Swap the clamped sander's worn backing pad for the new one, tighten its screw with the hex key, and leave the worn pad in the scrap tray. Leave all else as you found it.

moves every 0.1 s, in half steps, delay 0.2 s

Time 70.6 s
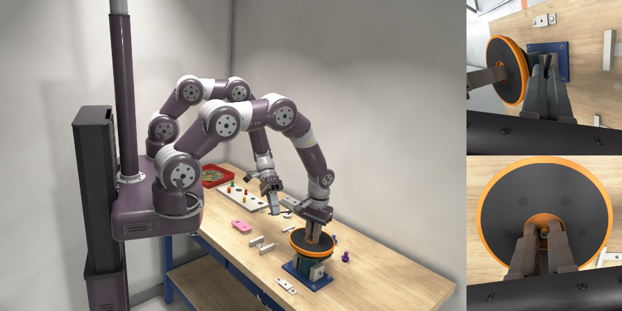C520 R575663491500600500412500547015e533552474 L547657518519571432480570568005e507553552

R497498501500380500500
R498498499500380500500
R498498499500380500500
R498498499500380500500
R498498499500380500500
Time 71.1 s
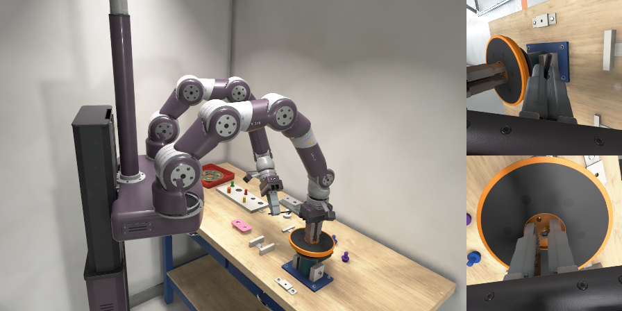C520 R575663491500600500419500441015e533552474 L547657518519571432480570568005e507553552

R498498499500380500500
R498498499500388500500
R496498498500428500500
R498498499500482500485
R498500499501546498500
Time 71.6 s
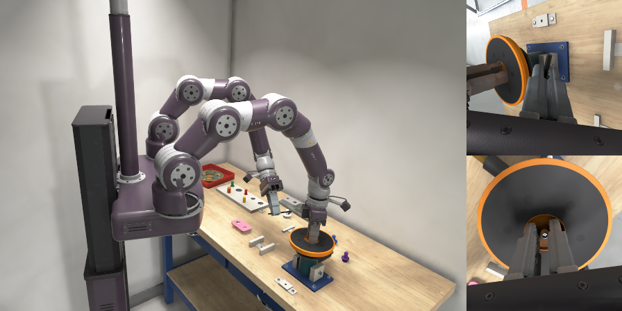C520 R575663491500600500511500401015e533552474 L547657518519571432480570568005e507553552

R498500499501596498500
R498500499501618498500 L498498499
R498500499500622500500
R498500499500622500500
R498500499500620500500
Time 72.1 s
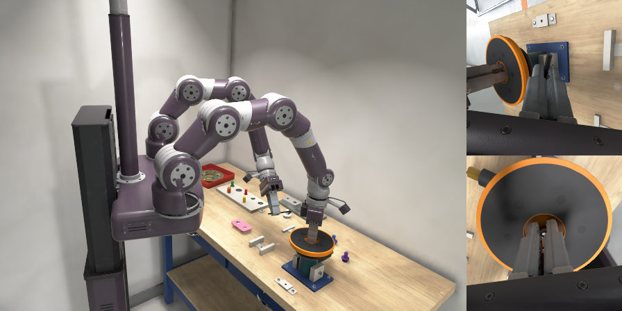C520 R575663491501600500449500414009e533552474 L547657518519571432480570568005e507553552

R498500499501620498500
R498500499501620498500
R500500500500620500500
R500500500500620500500
R500500500501620498500
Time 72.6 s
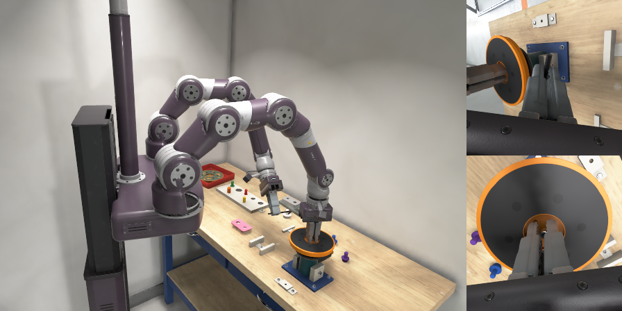C520 R575663491501600500400501508009e533552474 L547657518519571432480570568005e507553552

R500500500501620498500
R500500500501622498500
R500500500501622498500
R500500500501620498500
R500500500501620498500
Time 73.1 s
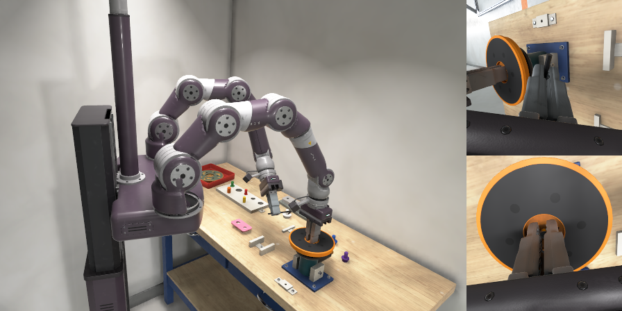C520 R575664491500600499464501593009e533553474 L547657518519571432480570568005e507553552

R500500500501620498500
R500498500501620498500
R500500500501622498500
R500500500501622498500
R500500500501620498500
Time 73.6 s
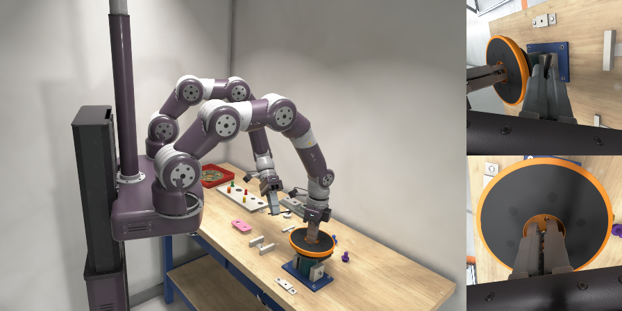C520 R575664491500600499568500573009e533553474 L547657518519571432480570568005e507553552

R500500500501620498500
R500500500499620497500
R498498499499620497500
R498498499501620498500
R498498499501614498500
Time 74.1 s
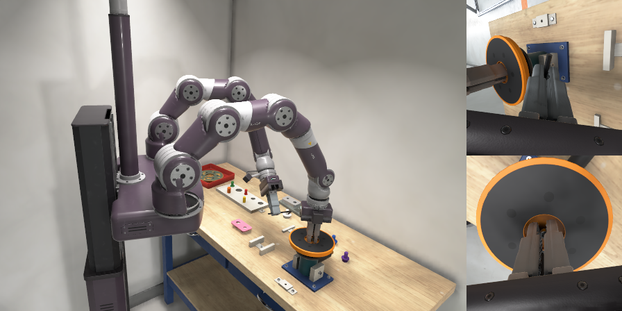C520 R575664491500600499596500470009e533553474 L547657518519571432480570568005e507553552

R498498499501572498500
R498498499501526498500
hold
hold
R498498499500450500510
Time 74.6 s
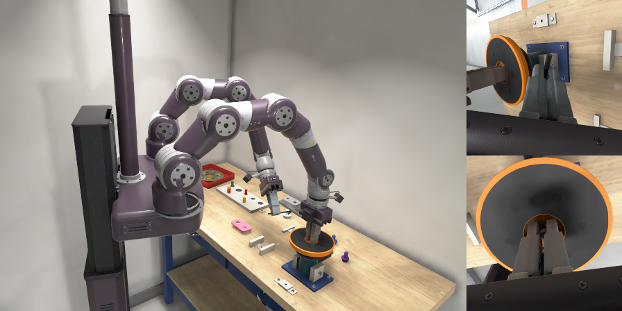C520 R575664491501600500558500418009e533553474 L547657518519571432480570568005e507553552

R498498499498400499506
R498498499498382499500
R498498499499380502500
R498498499499380502500
R498498499500380500500
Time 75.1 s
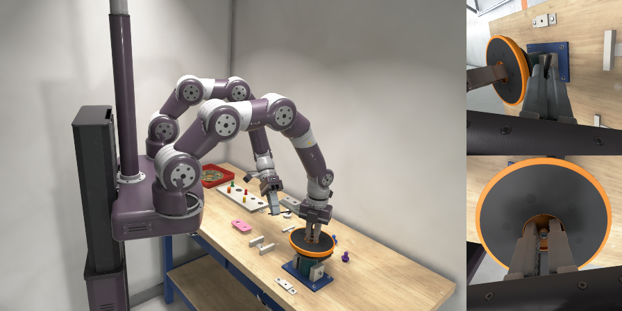C520 R575664491501600500596499474015e533552474 L547657518519571432480570568005e507553552

R498498499500378500500
R498498499499378502500
R498498499499380502500
R498498499500380500500
R498498499500380500500
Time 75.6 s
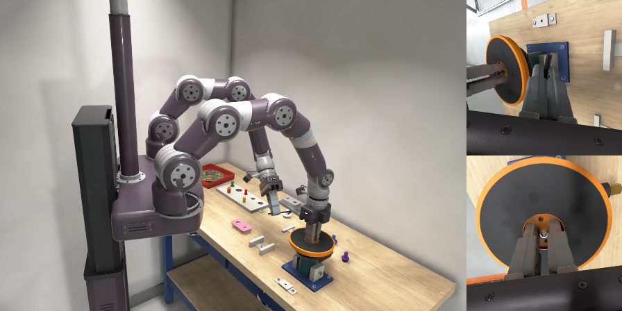C520 R575664491501600500565500576015e533553474 L547657518519571432480570568005e507553552

R498498499499378502500
R498498499499380502500
R498498499500380500500
R498498499500380500500
R498498499500380500500
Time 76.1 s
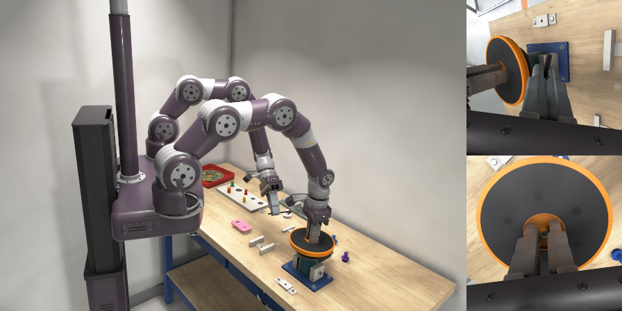C520 R575663491500600500461500592015e533552474 L547657518519571432480570568005e507553552

R498498499500380500500
R498498499500380500500
R498498499498380499500
R498498499498378499500
R497498501500380500500
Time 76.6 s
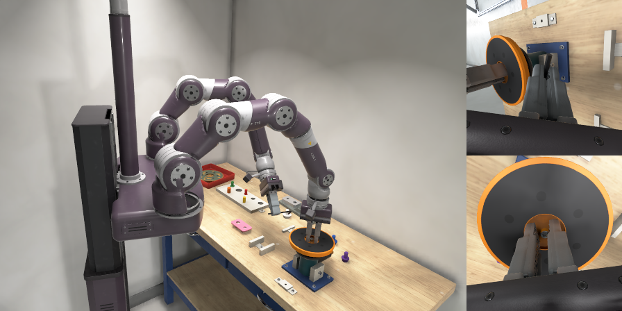C520 R575663491501600500400501505015e533552474 L547657518519571432480570568005e507553552

R497498501499380502500
R498498499500378500500
R498498499500378500500
R496498498500380500500
R498498499500388500500
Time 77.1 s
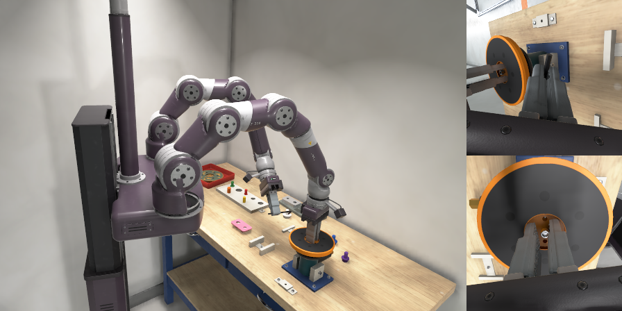C520 R575663491501600500453500412015e533552474 L547657518519571432480570568005e507553552

R498498499500430500500
R498498499500482500486
R498498499500546500500
R498498499501594498500
R498498499501616498500
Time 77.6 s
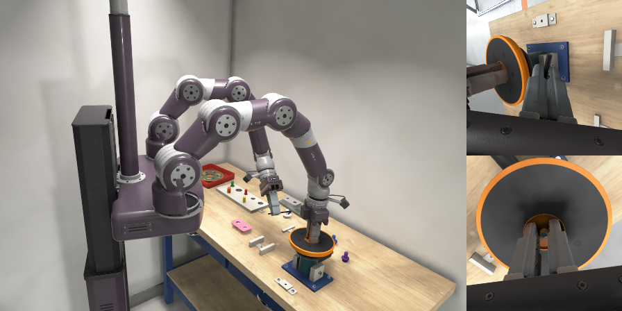C520 R575663491500600500509500400009e533552474 L547657518519571432480570568005e507553552

R498498499500622500500
R498498499500622500500
R498498499501620498500
R498498499501620498500
R498498499500622500500
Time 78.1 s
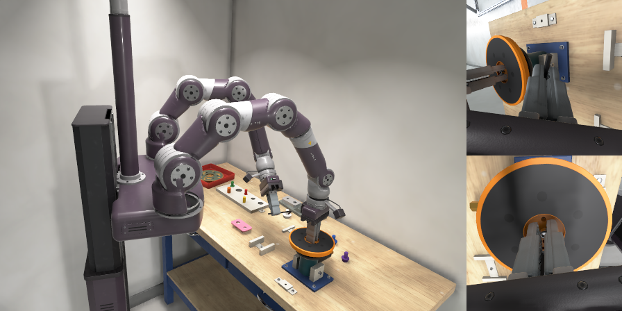C520 R575663491501600500417500444009e533552474 L547657518519571432480570568005e507553552

R498498499500620500500
R498498499501620498500
R500498500501620498500
R500498500501620498500
R500498500501620498500
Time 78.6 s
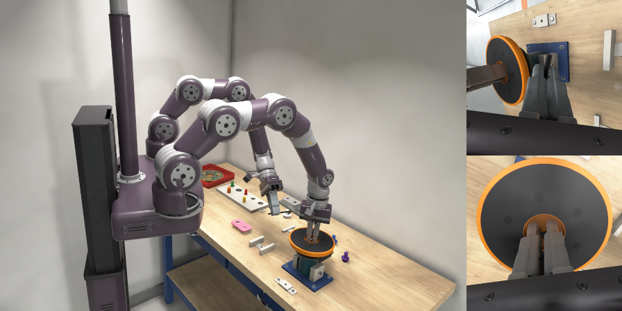C520 R575663491501600500414501551009e533552474 L547657518519571432480570568005e507553552

R500498500501620498500
R500498500501620498500
R500498500501620498500
R500498500501620498500
R500498500501620498500
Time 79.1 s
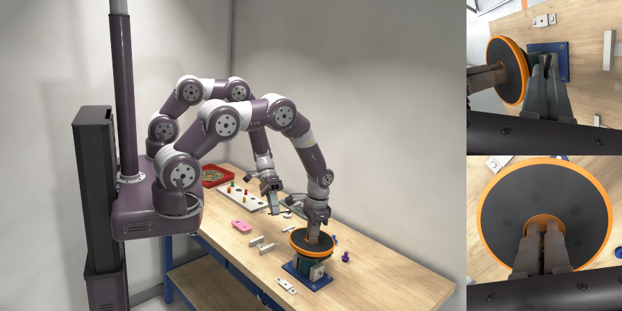C520 R575664491500600499508501600009e533553474 L547657518519571432480570568005e507553552

R500498500501620498500
R500498500501620498500
R498498499501622498500
R498498499501620498500
R498498499501620498500
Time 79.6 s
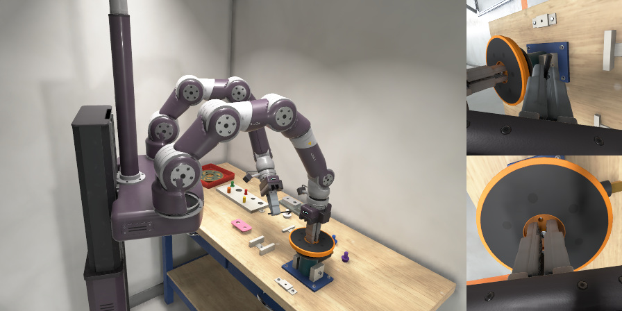C520 R575664491500600500593500536009e533553474 L547657518519571432480570568005e507553552

R498498499499620497500
R498498499499620497500
R498498499501612498500
R498498499501570498500
R498498499500526500500
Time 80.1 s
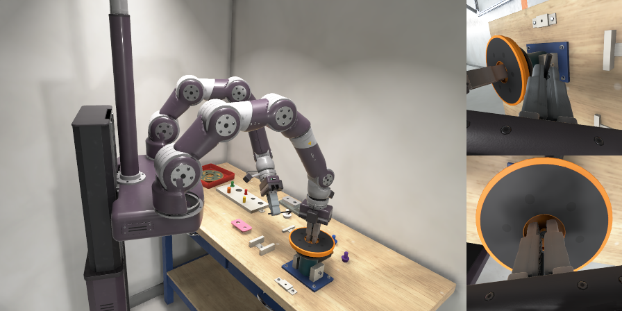C520 R575664491500600500573500432009e533553474 L547657518519571432480570568005e507553552

hold
hold
R498498499500450500510
R498498499500400500506
R498498499500382500500
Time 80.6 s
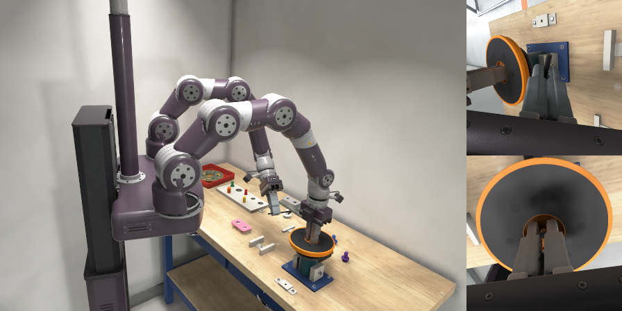C520 R575664491500600500561500421010e533553474 L547657518519571432480570568005e507553552

R498500499500378500500
R498500499500380500500
R498498499500380500500
R498498499499380502500
R498498499499378502500
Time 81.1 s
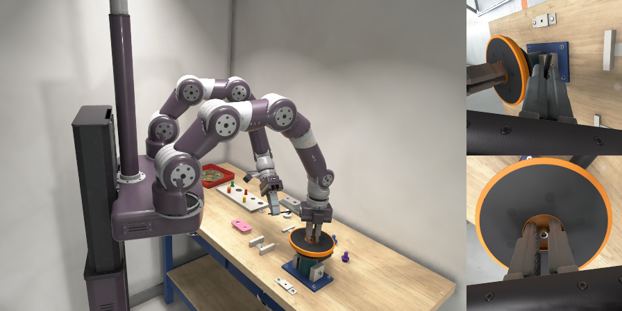C520 R575664491501600500598499518015e533553474 L547657518519571432480570568005e507553552

R498498499500378500500
R498498499500380500500
R498498499500380500500
R498498499500380500500
R498498499500378500500
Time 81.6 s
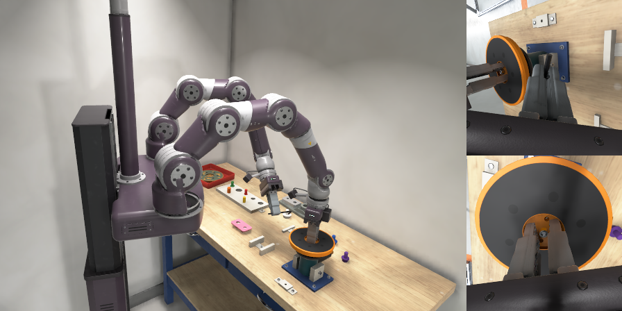C520 R575664491501600500527500596015e533553474 L547657518519571432480570568005e507553552

R498498499497380501500
R498498499497380501500
R497498501500378500500
R498498499500380500500
R498498499500380500500
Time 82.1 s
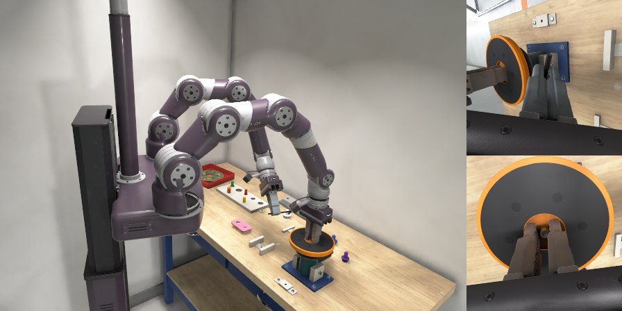C520 R575664491501600500424501565015e533553474 L547657518519571432480570568005e507553552

R498498499499380502500
R498498499500380500500
R498498499500380500500
R498498499500380500500
R498498499500380500500
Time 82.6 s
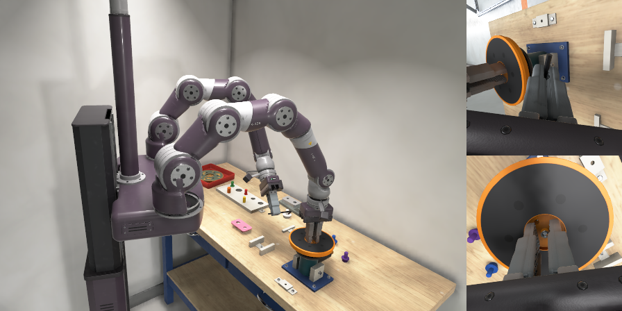C520 R575664491500600500408500460015e533553474 L547657518519571432480570568005e507553552

R498498499500378500500
R498498499500380500500
R498498499500388500500
R498498499500428500500
R498498499500482500485
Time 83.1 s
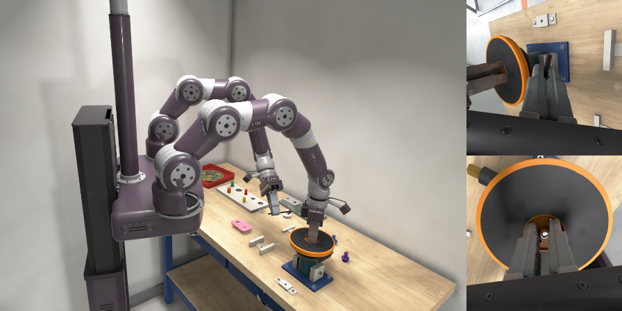C520 R575664491500600500494500400015e533553474 L547657518519571432480570568005e507553552

R498498499501546498500
R498498499501596498500
R498498499500618500500
R497498501500622500500
R497498501501620498500
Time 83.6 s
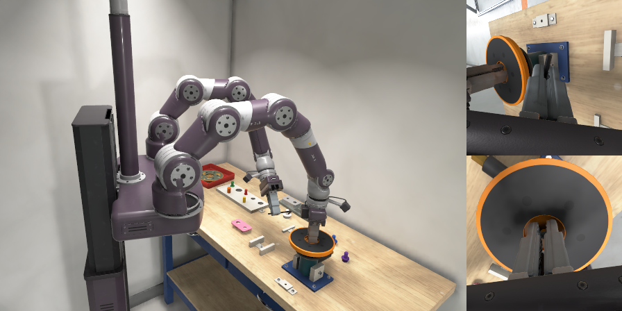C520 R575664491501600500469500405009e533553474 L547657518519571432480570568005e507553552

R497498501501620498500
R497498501500620500500
R497498501500622500500
R499498502501620498500
R499498502501620498500
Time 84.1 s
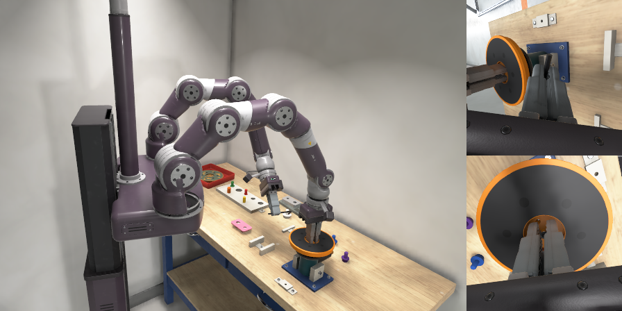C520 R575664491501600499401500486008e533553474 L547657518519571432480570568005e507553552

R499498502501620498500
R499498502501620498500
R499498502501620498500
R500498500501620498500
R502498501501620498500
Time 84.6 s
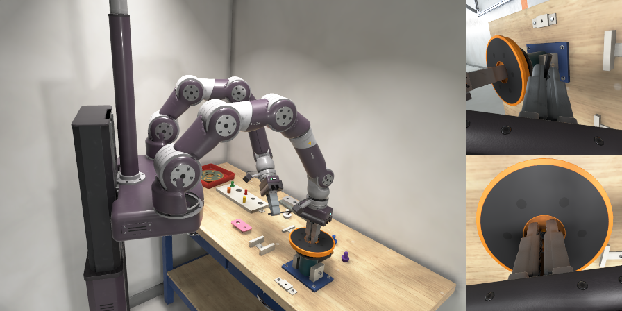C520 R575664491500600499444501583008e533553474 L547657518519571432480570568005e507553552

R502498501501622498500
R500498500502620496500
R500498500502620496500
R501498498501620498500
R501498498501622498500
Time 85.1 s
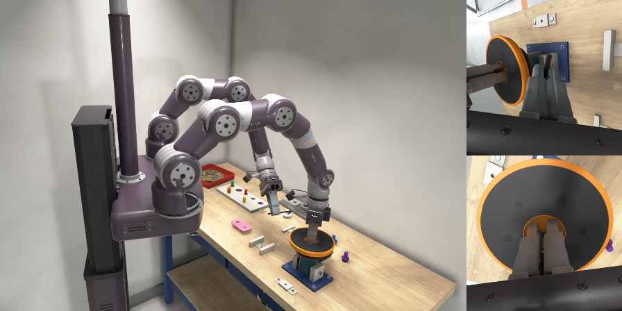C520 R575664491500600500550500586009e533553474 L547657518519571432480570568005e507553552

R501498498501622498500
R501498498501620498500
R499498497501620498500
R499498497501622498500
R499498497499620497500
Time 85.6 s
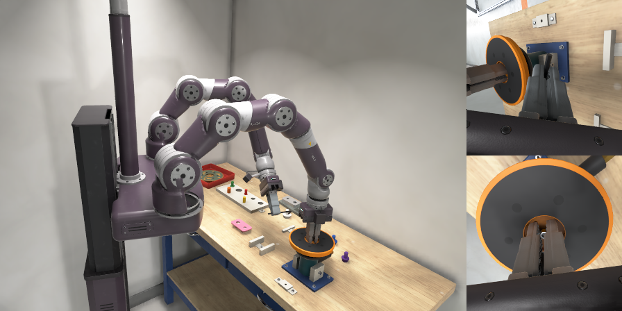C520 R575664491500600500600500492008e533553474 L547657518519571432480570568005e507553552

R499498497498612499500
R498498499500570500500
R498498499500526500500
hold
hold
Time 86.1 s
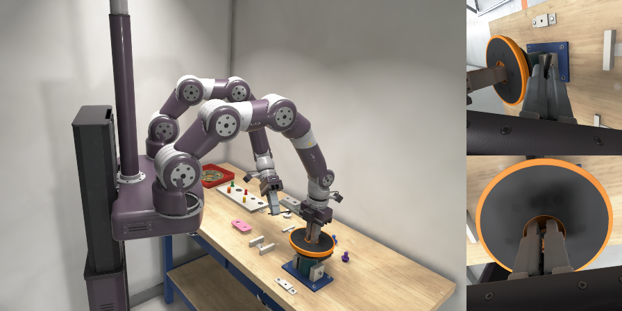C520 R575664491500600500558500418008e533553474 L547657518519571432480570568005e507553552

R498498499500450500510
R498498499500400500506
R498498499500380500500
R500498500500378500500
R498498499500378500500
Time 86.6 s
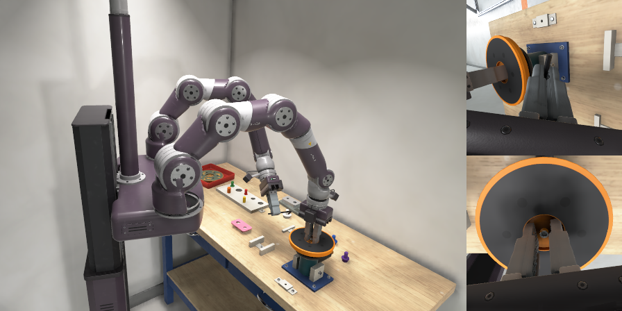C520 R575664491500600500588500452017e533553474 L547657518519571432480570568005e507553552

R498498499500378500500
R498498499500380500500
R498498499500378500500
R498498499499378502500
R496500498499380502500
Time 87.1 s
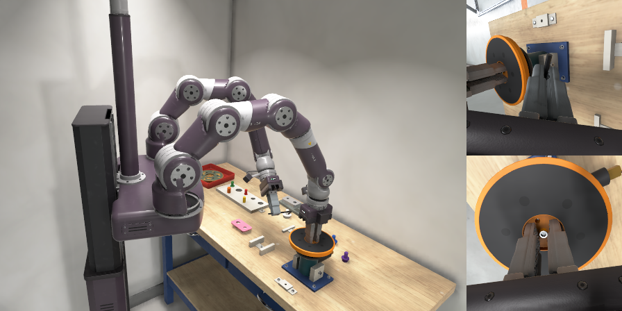C520 R575664491501600500581499559014e533553474 L547657518519571432480570568005e507553552

R498500499500380500500
R498498499500380500500
R498498499500380500500
R498498499500380500500
R498498499498380499500
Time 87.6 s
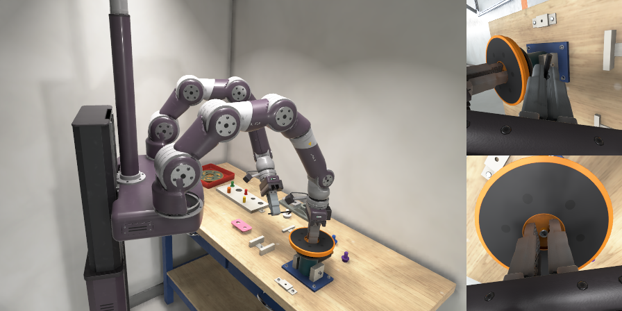C520 R575664491501600500482500598015e533553474 L547657518519571432480570568005e507553552

R498498499497380501500
R497498501499380502500
R497498501500380500500
R498498499500380500500
R498498499500380500500
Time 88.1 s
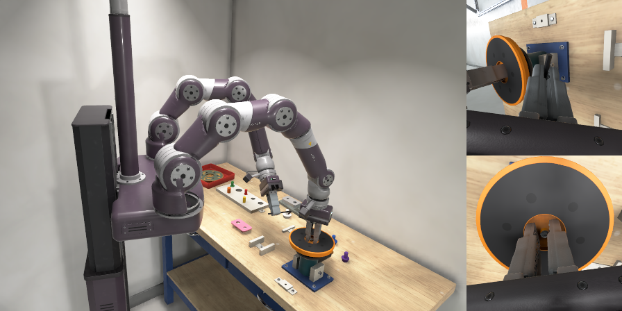C520 R575664491500600500404500527014e533553474 L547657518519571432480570568005e507553552

R498498499500380500500
R498498499500380500500
R498498499500380500500
R498498499500388500500
R498498499500428500500
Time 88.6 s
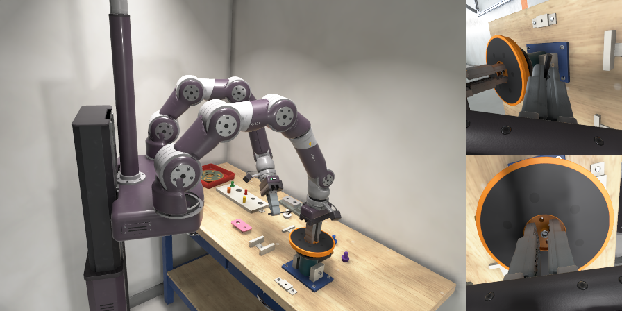C520 R575664491500600500434500425014e533553474 L547657518519571432480570568005e507553552

R498498499500482500486
R498498499501546498500
R498498499501594498500
R498498499500618500500
R498498499500622500500
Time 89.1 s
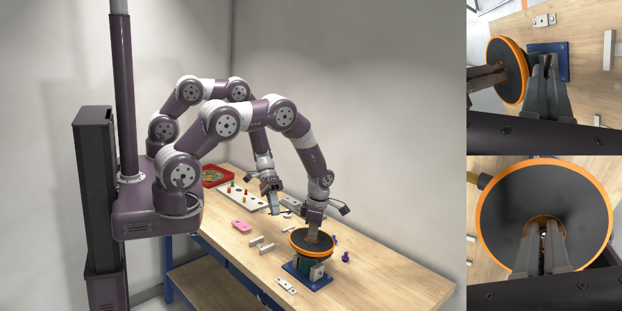C520 R575664491501600500449500414009e533553474 L547657518519571432480570568005e507553552

R497498501501620498500
R499498502501620498500
R499498502500620500500
R500498500500620500500
R500498500501620498500
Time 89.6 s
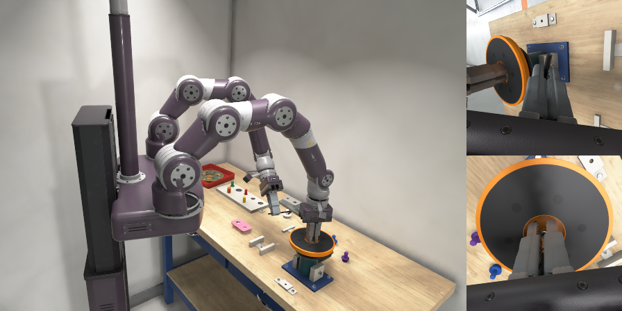C520 R575664491501600500400501509009e533553474 L547657518519571432480570568005e507553552

R500498500501622498500
R500498500501620498500
R500498500501620498500
R500498500501620498500
R500498500501620498500
